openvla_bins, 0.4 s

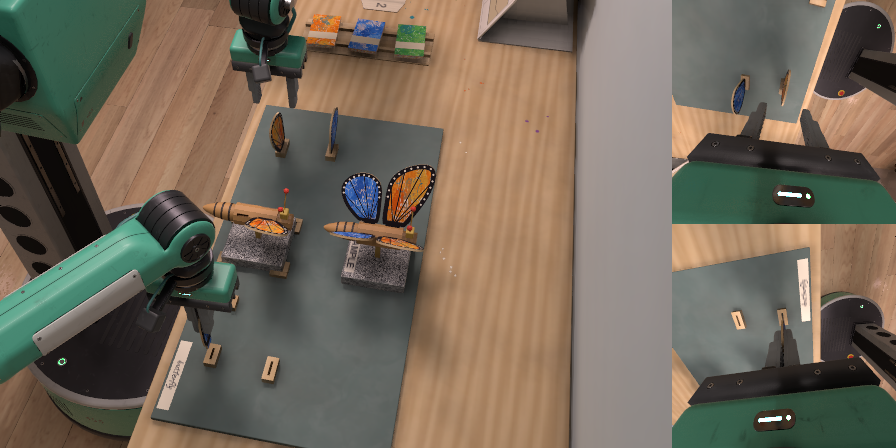R -185 138 1046, 2 64 77, -99 -12 12, 2. L -102 -212 1250, 3 55 83, -98 -14 13, 50. Camera 1015, -1 -60 -80

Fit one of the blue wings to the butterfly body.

126 109 119 141 120 87 0 128 128 128 128 128 128 117
